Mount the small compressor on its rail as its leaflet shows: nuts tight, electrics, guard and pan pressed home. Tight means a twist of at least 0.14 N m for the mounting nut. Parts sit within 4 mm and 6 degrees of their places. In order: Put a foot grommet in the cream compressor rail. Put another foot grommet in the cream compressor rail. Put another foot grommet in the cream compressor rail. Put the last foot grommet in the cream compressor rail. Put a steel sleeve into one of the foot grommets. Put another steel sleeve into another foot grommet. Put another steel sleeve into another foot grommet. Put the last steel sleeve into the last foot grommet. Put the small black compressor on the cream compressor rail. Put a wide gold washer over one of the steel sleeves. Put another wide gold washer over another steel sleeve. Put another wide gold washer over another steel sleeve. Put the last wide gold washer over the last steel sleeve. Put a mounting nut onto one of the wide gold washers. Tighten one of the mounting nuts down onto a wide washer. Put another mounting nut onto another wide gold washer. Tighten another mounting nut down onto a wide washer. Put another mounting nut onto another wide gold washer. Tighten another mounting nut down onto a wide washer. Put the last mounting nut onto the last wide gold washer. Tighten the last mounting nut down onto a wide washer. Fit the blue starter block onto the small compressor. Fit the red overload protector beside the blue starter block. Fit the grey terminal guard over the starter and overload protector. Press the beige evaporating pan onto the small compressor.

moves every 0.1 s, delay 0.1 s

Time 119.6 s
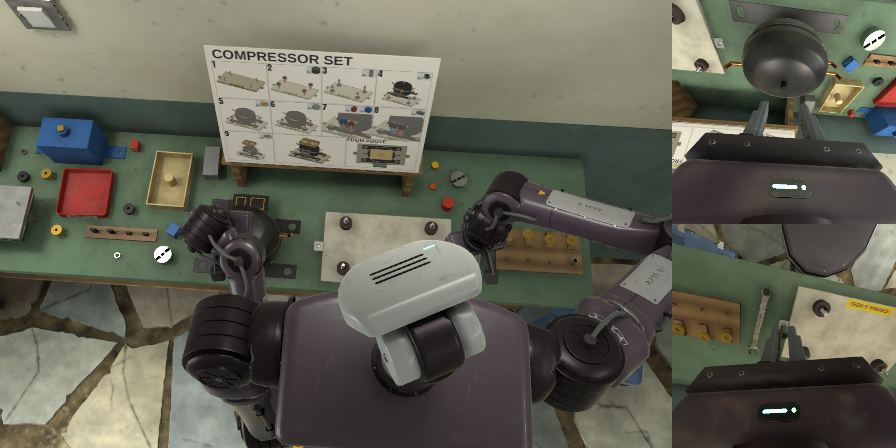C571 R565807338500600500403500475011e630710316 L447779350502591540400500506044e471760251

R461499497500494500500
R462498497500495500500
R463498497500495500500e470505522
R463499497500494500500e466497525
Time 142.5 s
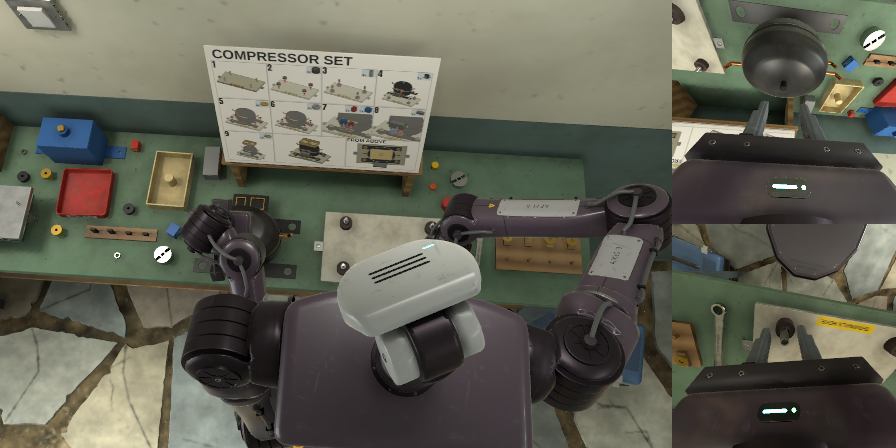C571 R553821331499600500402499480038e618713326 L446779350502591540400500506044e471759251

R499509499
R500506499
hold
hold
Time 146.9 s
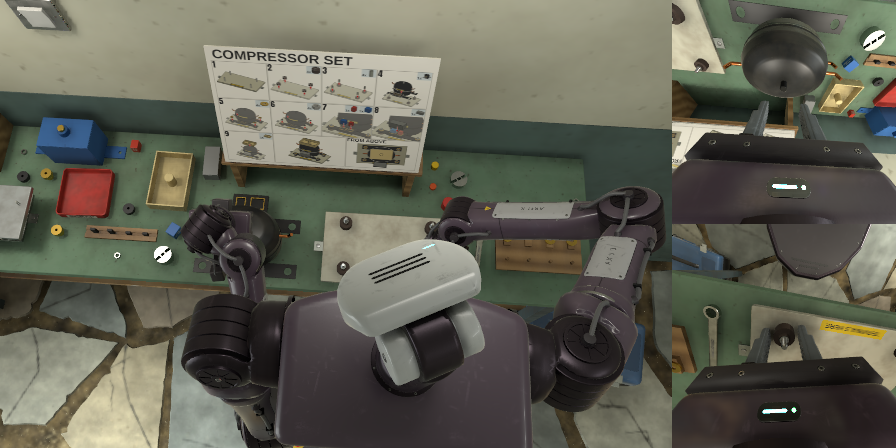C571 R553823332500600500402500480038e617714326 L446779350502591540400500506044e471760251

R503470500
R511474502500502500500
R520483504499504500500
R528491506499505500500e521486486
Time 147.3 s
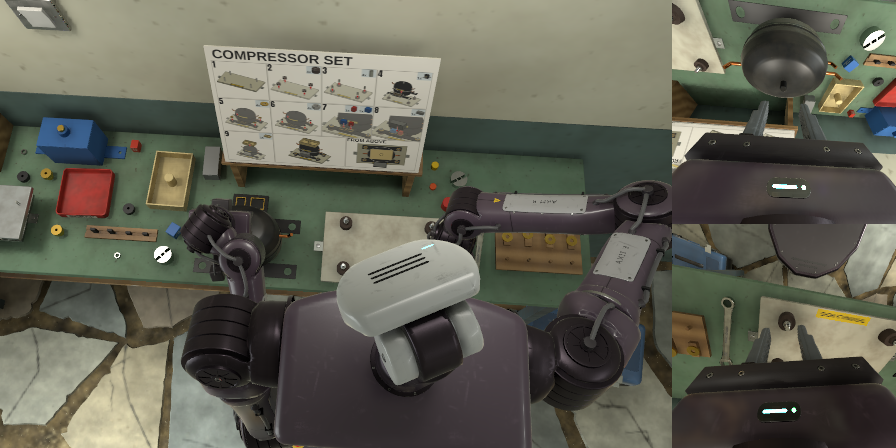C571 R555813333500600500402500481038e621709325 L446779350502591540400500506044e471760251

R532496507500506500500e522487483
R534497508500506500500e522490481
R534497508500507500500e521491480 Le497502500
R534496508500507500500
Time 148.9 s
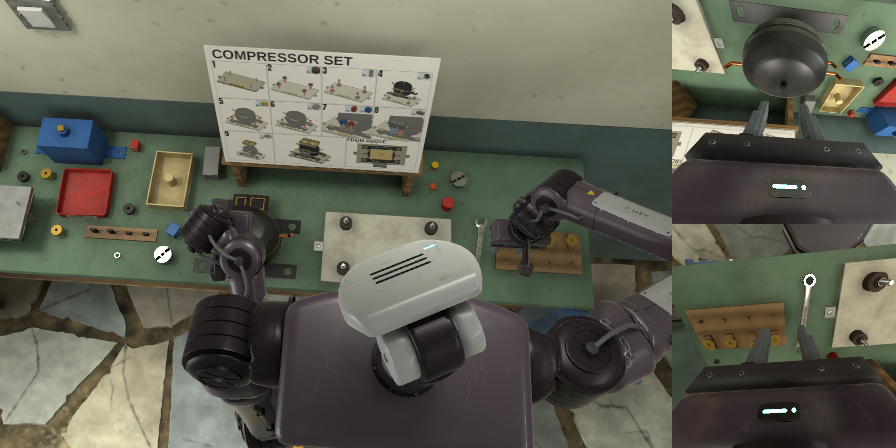C571 R593808342500600500400500506038e642697303 L447779350502591540400500506044e471759251

R499480499e499480501 L499481499e499481500
R500479499e499480501 L499480499e500479500
R500483499e499483501 L499483499e501482501
R499491499e499491502 L499491499e501491501
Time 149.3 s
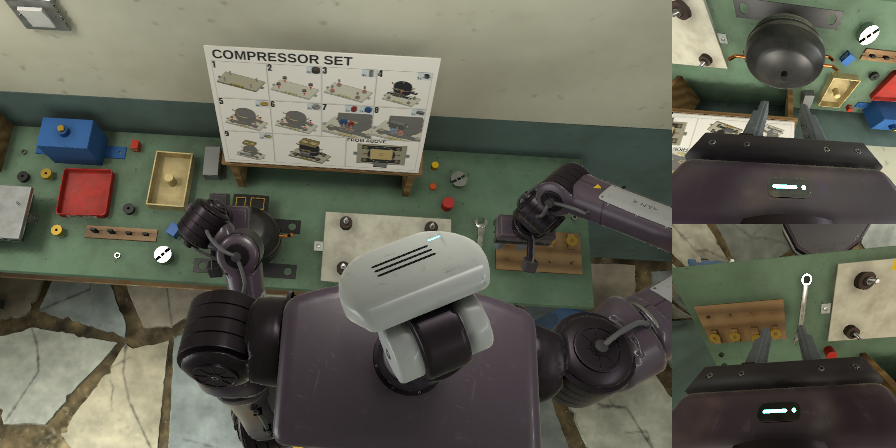C571 R593799342500600500400500506038e641688303 L447770350502591541400500506044e471750251

hold
hold
hold
hold
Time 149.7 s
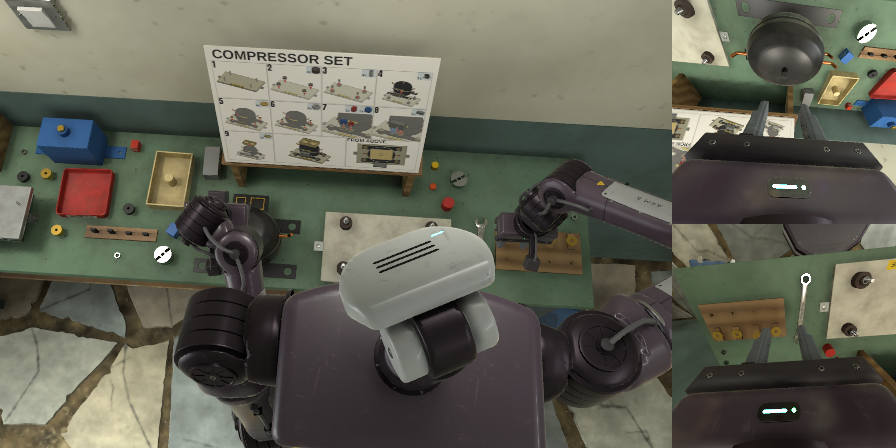C571 R593798342500600500400500506038e641688304 L447769350502591540400500506044e471750251

hold
hold
R499499500 L499500500 B499500500
R499499501 L499500501 B498499500
R498499502 L498500502 B497499500
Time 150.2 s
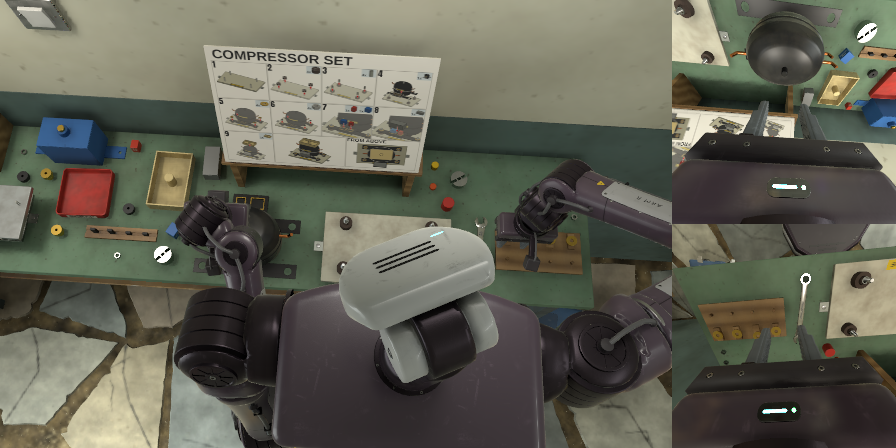C571 R593798342500600500400500506038e641688304 L447769350502591540400500506044e471750251

R498499503 L498499503 B496498500
R498499504 L497499503 B495498500
R498499505 L497500504 B495498500
R497499505 L497500506 B494498500
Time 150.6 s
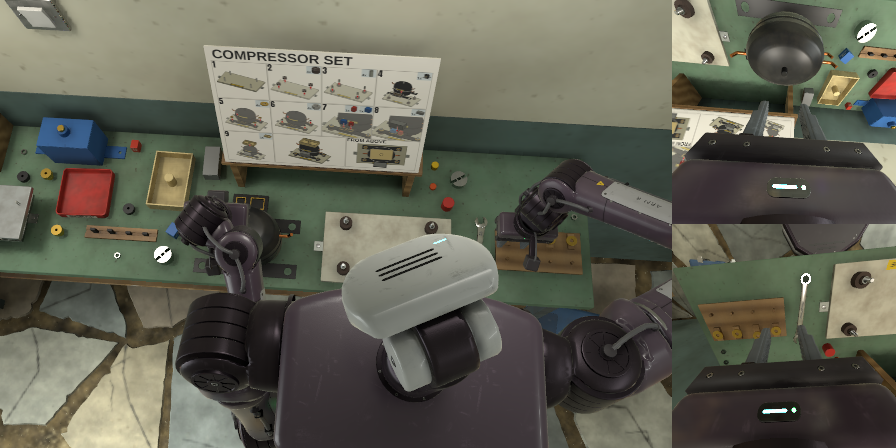C571 R593798342500600500400500506038e641688303 L446769350502591540400500506044e471751251

R496499506 L497500507 B493497500
R496499507 L497500507 B492496500
R497499508 L496499507 B491496500
R497500509 L496499508 B490496500
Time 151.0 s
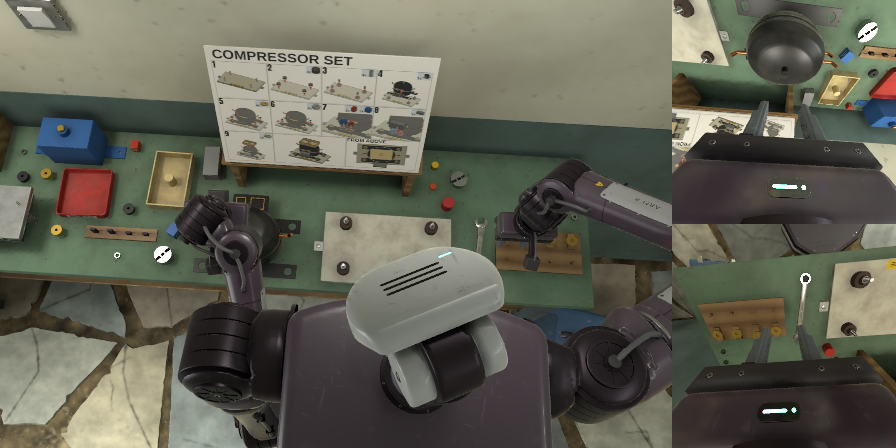C571 R593798343500600500400500506038e641689302 L447769350502591540400500506044e472752252

R496500509 L496500509 B490496500
R495499510 L496500510 B490496501
R495499511 L495500511 B489496501
R495499511 L495499512 B488495500
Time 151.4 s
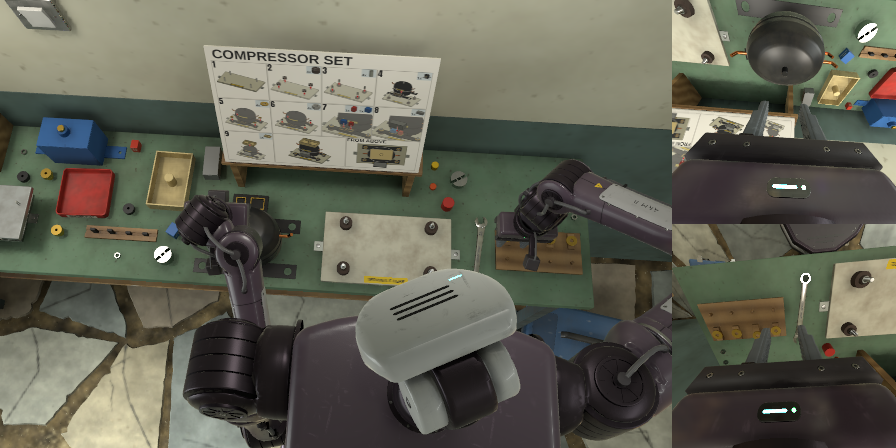C571 R593798343500600500400500505038e640689301 L446769350502591540400500505044e472753252

R495499511 L495499512 B487495500
R496499512 L495499511 B487495500
R495499512 L495499512 B486494500
R494499513 L495499513 B486494500
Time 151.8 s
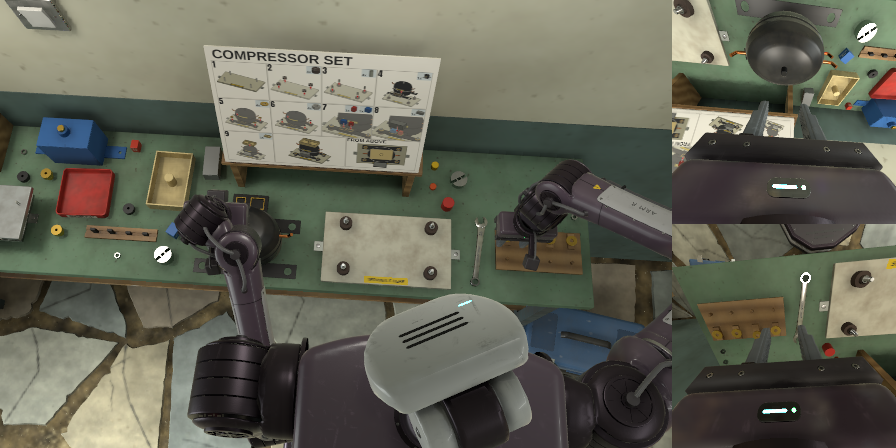C571 R593798343500600500400500506038e639690299 L446769350502591540400500506044e473754253

R495499514e489499513 L495500514 B486494500
R495499514 L494500514 B485494500
R494499515 L494499514 B485494500
R494499514 L495499514 B485494500
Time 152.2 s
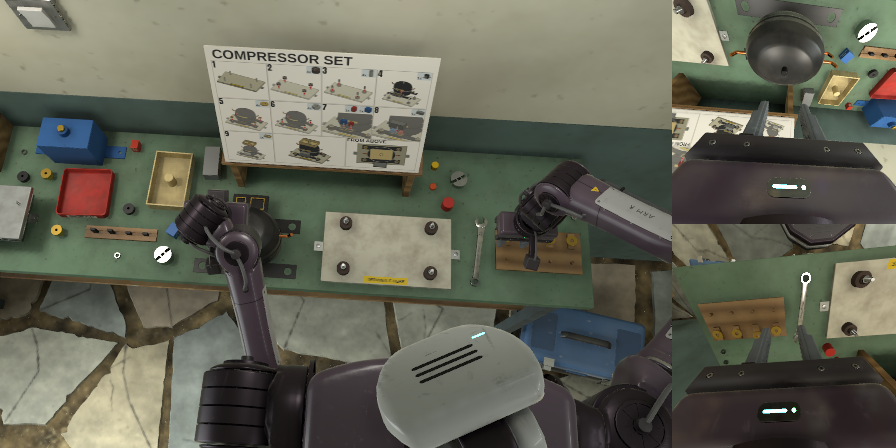C571 R593798343500600500400500505038e637690297 L446769350502591540400500506044e474754253

R495499514 L495499514 B485494500
R495499514 L494499514 B484494501
R494499515 L494499515 B484494501
R494499515 L494499515 B485494500
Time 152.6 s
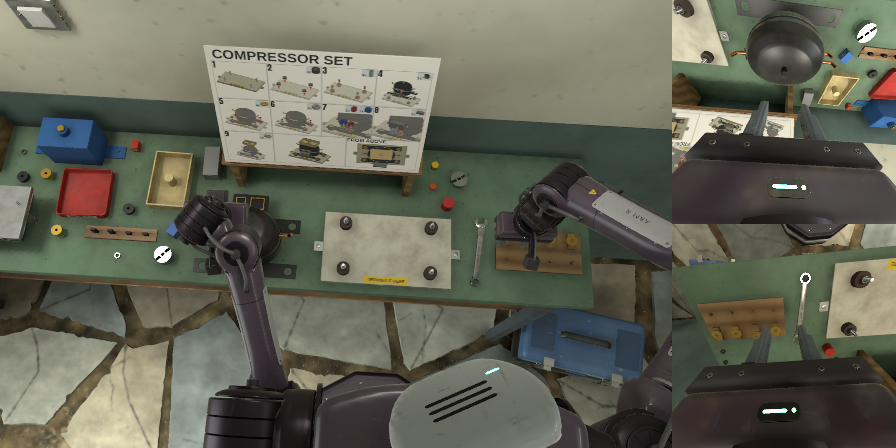C571 R593798343500600500400500505038e634691294 L446769350502592540400500505044e475754253

R495499515 L495499515 B485494500
R495499515 L495500515 B485494500
R495499514 L495500514 B485494500
R495499514 L495499514 B485494500
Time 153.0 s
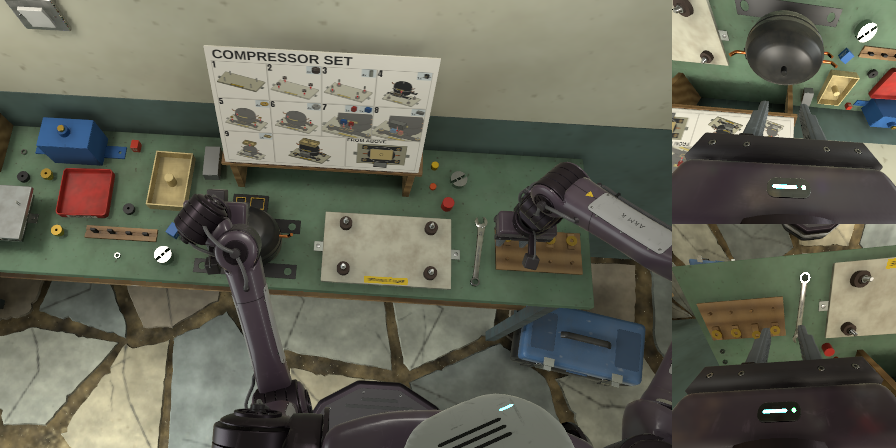C571 R593798343500600500400500505038e631692291 L446769350502592540400500505044e477752254

R495499513 L495499513 B485494500
R495499513e484499510 L495499513 B485494500
R495499513 L495499513 B486494500
R495499513 L495499513 B486494500
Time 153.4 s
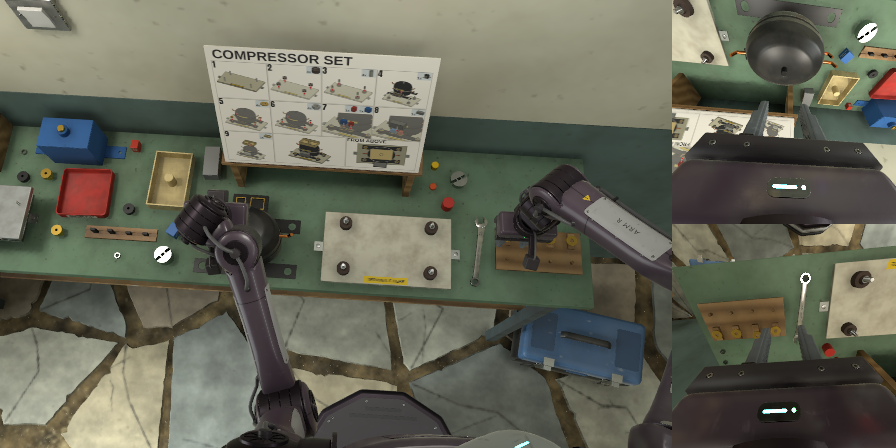C571 R593798343500600500400500505038e628692288 L446769350502591540400500505044e479751253

R495499512 L495499513 B486494500
R496499511 L496499512 B487495500
R496499511 L496498511 B488495501
R496499511 L496499510 B489495501
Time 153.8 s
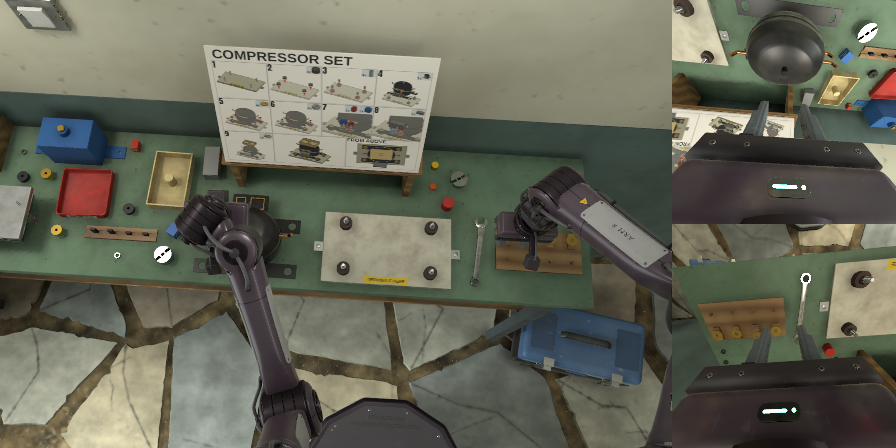C571 R593798343500600500400500505038e624693285 L446769350502591540400500505044e481749253

R496499510 L496500510 B489496500
R497499509 L497499510 B489496500
R497499508 L497499508 B490496500
R497499507 L497498507 B491496500
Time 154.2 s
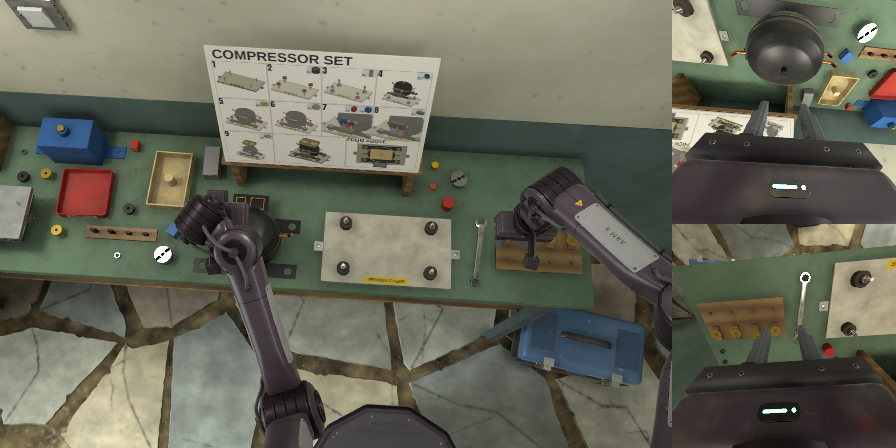C571 R592798343500600500400500505038e620694283 L446769350502591540400500505044e482747252

R498499506 L498499507 B492497500
R497499506 L498499507 B493497500
R498500505 L498499506 B494497500
R498500504 L498499505 B494498500
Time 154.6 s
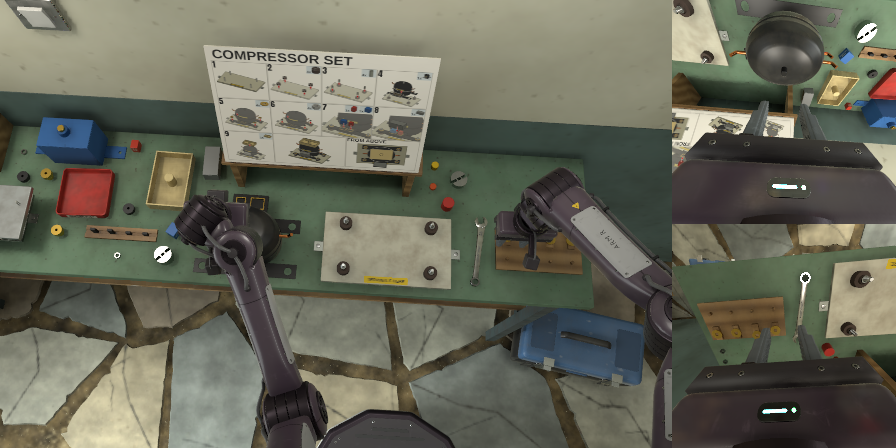C571 R592798343500600500400500505038e616695281 L446769350502591540400500505044e483745252

R499499503 L499499503 B495498500
R499498501 L499499502 B496498500
R500499501 L499499501 B497499500
L500499501 B497499500
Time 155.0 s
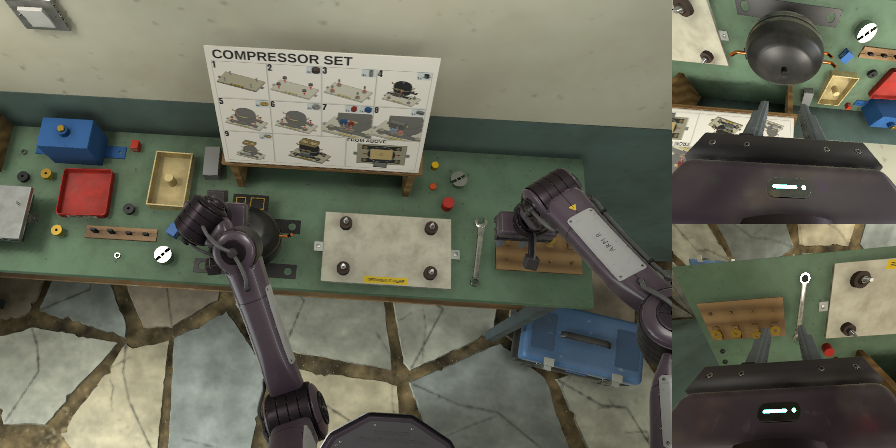C571 R593798343500600500400500505038e614695279 L446769350502591540400500505044e483744252

R500499500
hold
R500499498
hold
